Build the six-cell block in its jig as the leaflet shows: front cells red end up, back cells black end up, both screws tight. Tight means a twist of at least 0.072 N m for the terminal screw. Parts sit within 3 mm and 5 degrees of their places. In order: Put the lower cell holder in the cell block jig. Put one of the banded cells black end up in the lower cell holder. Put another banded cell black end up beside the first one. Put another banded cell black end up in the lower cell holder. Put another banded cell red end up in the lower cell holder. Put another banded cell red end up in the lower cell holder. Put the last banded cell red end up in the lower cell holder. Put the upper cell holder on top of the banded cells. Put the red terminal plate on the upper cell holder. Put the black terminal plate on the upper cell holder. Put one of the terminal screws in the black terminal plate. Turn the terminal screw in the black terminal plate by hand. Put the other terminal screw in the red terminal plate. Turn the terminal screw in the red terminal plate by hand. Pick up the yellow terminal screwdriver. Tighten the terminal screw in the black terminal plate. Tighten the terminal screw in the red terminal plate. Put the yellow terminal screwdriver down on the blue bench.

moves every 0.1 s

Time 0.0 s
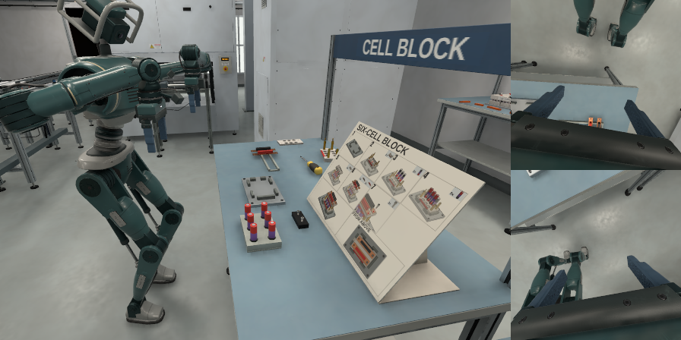C525 R425571450499600499502500400110e369535403 L436565540500600499498501600110e433522615

hold
B501499497
B505498489
B511496479
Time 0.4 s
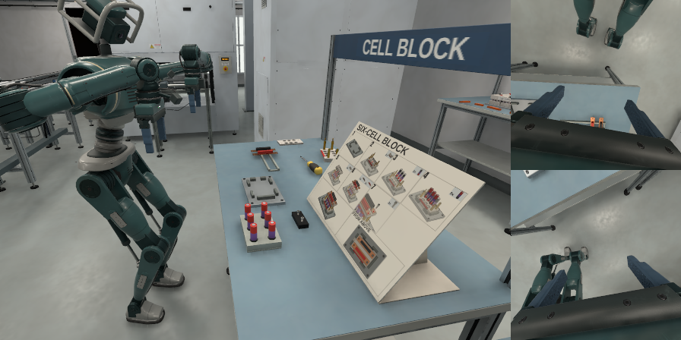C525 R424571448499600499500499400110e368535403 L437564537500600499500501600110e435522613

B516493468
B520491458
B524489449
B528487442
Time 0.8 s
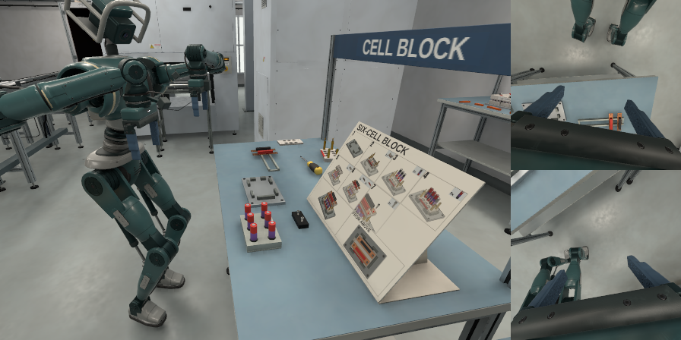C525 R421571434499600500486499401110e360535397 L446564521500600499514501599110e452522598

B531486435
B533485430
B535483426
B537482423
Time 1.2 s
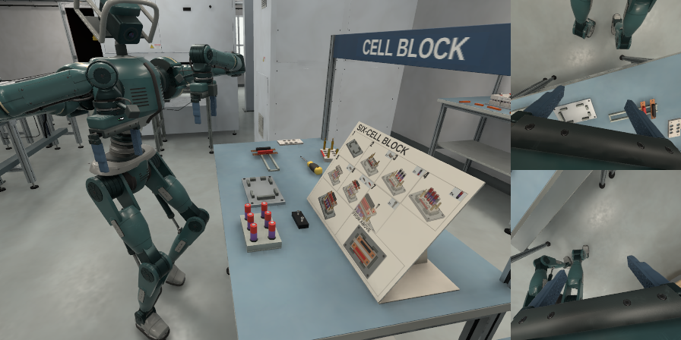C525 R412571413499600500465500406110e344535391 L455564493500600499535501594110e477522568

B537482422
B537482422
B536483423
B535484426
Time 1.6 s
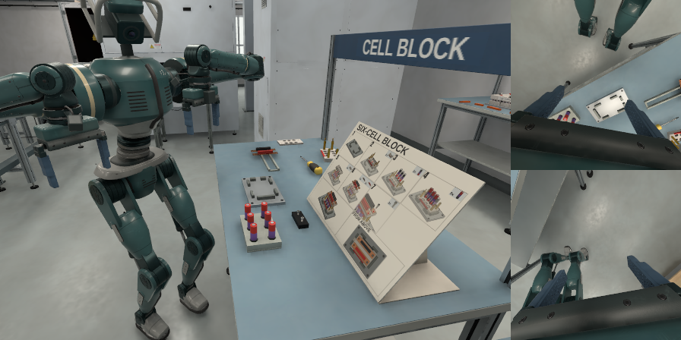C525 R397571393499600500444500417110e326535388 L457565460499600500556501583110e497522528

B532485432
B529486438
B526488445
B522490453
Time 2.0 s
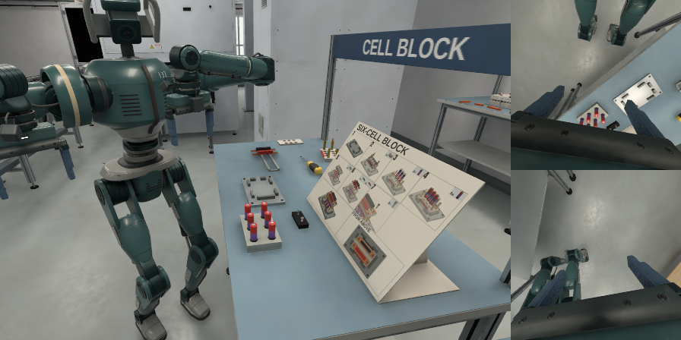C525 R382572381499600500430500429110e310535389 L454565436499600500570501571110e505522493

B518492463
B513494473
B508497483
B503499493
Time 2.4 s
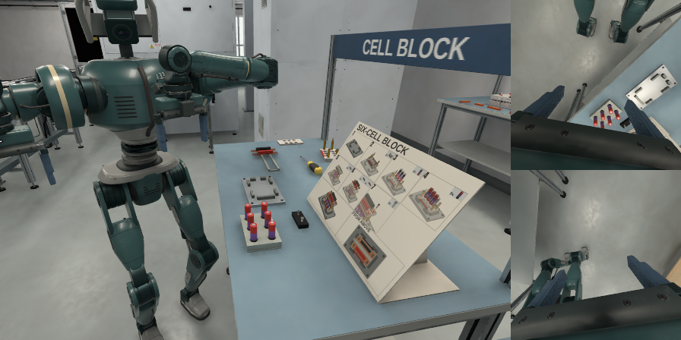C525 R375572377499600500425500434110e303535390 L451565426499600500576500566110e507522477

hold
hold
hold
hold
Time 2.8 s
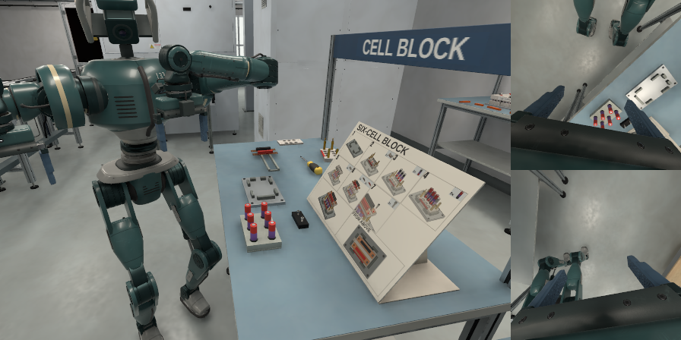C525 R375571377499600500425500434110e303535390 L451564427499600500575501566110e507522477

L505501504500498500482
L511503511500494500500
L521506520500489500500
L530508527500485500500
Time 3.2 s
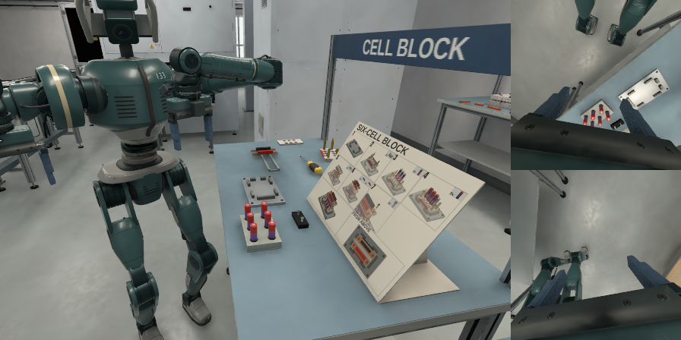C525 R375571377499600500425500434110e303535390 L458566433499600499567501574092e511523483

L536509532500482500500
L539509534500480500500
L540509535501480500500
L541509536501480500500
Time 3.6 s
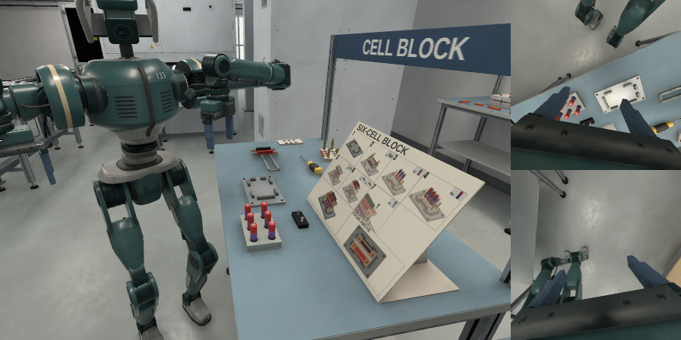C525 R375571377499600500425500434110e303535390 L475570448499600499542501591092e520528504

L540508535500480500500e508506558
L539508535500480500500e503506558
L539509536501480500500e498507556
L539510537501480500500e493507554
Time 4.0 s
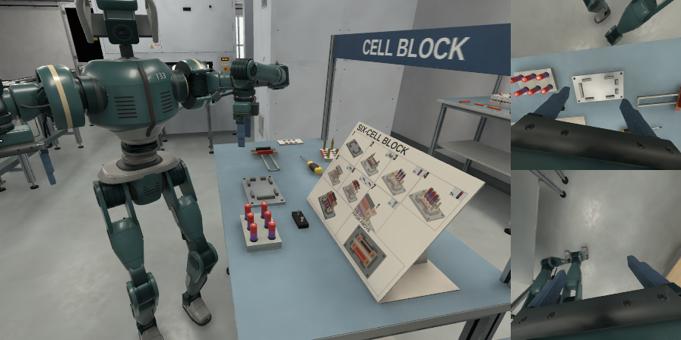C525 R375572377499600500425500434110e303535390 L490574461499600499516501599092e521531530

L539509536501480499500
L540510536500480499500
L540510536500480500500
L540509536500480500500
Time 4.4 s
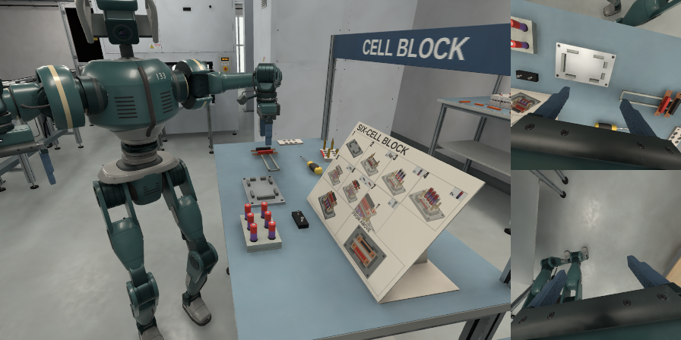C525 R375571377499600500425500434110e303535390 L510579479499600499482501598092e515534553

L540508536501480500500
L541508536501479499500
L540509536500479499500
L540509536500480499500
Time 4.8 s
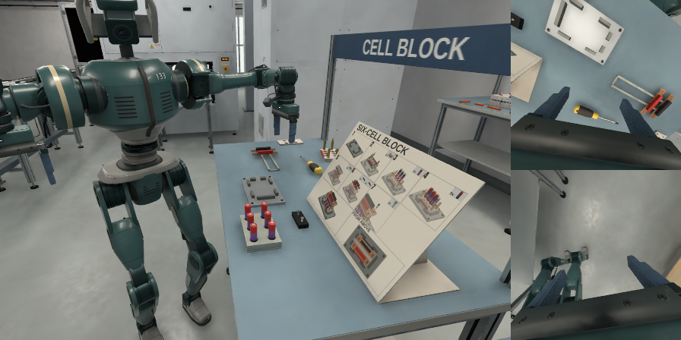C525 R375571377499600500425500434110e303535390 L528583496500600499452501588092e507536567

L540509536500480500500
L540510535500480500500
L540510535501480500500
L540510536501480499500
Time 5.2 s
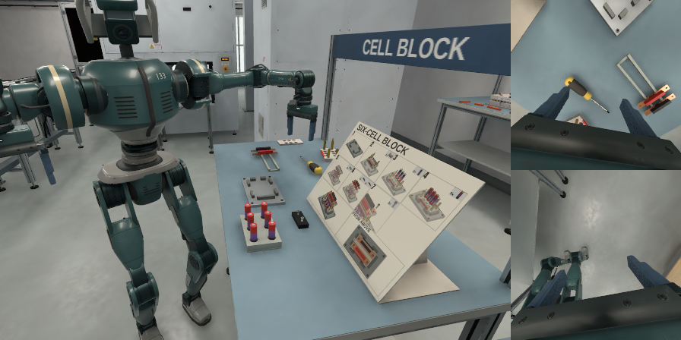C525 R375571377499600500425500434110e303535390 L546587511500600499427500569092e502535573

L540509536500480499500
L540508535500480499500
L540509535500480500500
L540510535500480500500
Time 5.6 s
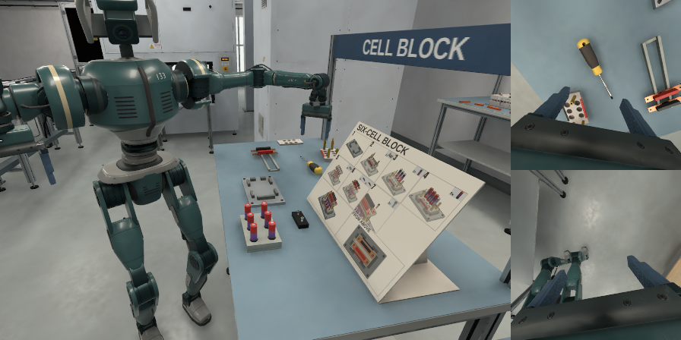C525 R375571377499600500425500434110e303535390 L564591528500600499410500543092e502535573

L540509535501480499500
L540509534501480499500
L538509532500481499500
L534509528500483499500
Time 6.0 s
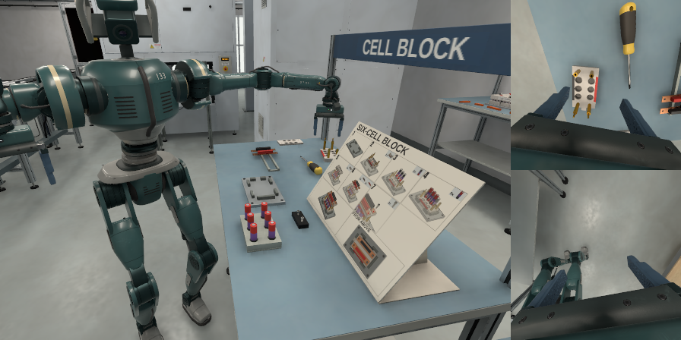C525 R375571377499600500425500434110e303535390 L579594542500600499402500518092e507537566

L525509520501488499500
L516509511501493499500
L507507504500497499500
L502504501
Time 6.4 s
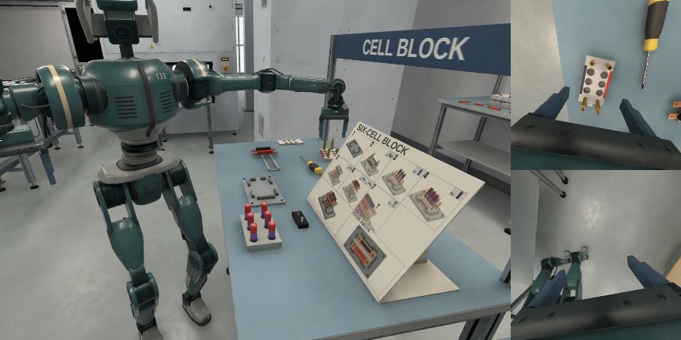C525 R375571377499600500425500434110e303535390 L586598548501600500400501505092e511538560

L501502500500500500500e502496499
hold
hold
hold
hold
